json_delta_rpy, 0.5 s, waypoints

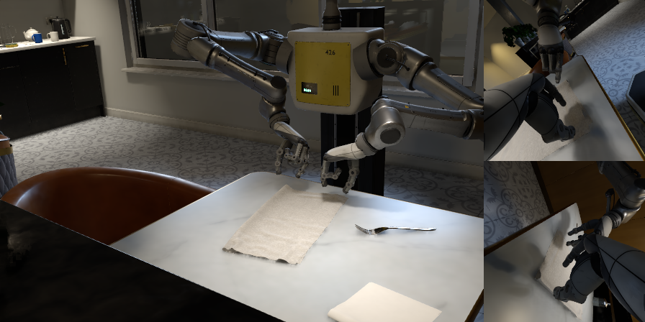R 483 98 63, 58 7 -81, -11 99 1, 28, tips 14 20 134, 16 82 136, 7 47 80, -11 43 71. L 469 244 45, 5 -16 -99, -18 97 -17, 28, tips 13 -20 134, 16 -81 136, 7 -47 80, -11 -44 71. Camera 1631 878 588, -72 -61 -33, -62 78 -6

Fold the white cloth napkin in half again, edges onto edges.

{"right": {"position": {"x": 0.1, "y": 0.0, "z": 0.0}, "rotation": {"roll": 0.1, "pitch": 0.0, "yaw": -0.1}, "thumb": {"thumb_x": -0.1, "thumb_y": 0.2, "thumb_z": 0.0}, "index": {"index_x": -0.1, "index_y": 0.2, "index_z": 0.0}, "middle": {"middle_x": 0.0, "middle_y": 0.0, "middle_z": 0.1}, "ring": {"ring_x": 0.0, "ring_y": 0.2, "ring_z": -0.2}}, "left": {"position": {"x": -15.2, "y": -6.7, "z": -22.4}, "grip": 0.30, "thumb": {"thumb_x": 0.0, "thumb_y": 2.0, "thumb_z": 0.0}, "index": {"index_x": 0.0, "index_y": -2.0, "index_z": 0.0}, "middle": {"middle_x": 0.0, "middle_y": -0.2, "middle_z": 0.1}, "ring": {"ring_x": 0.0, "ring_y": 0.4, "ring_z": 0.1}}}
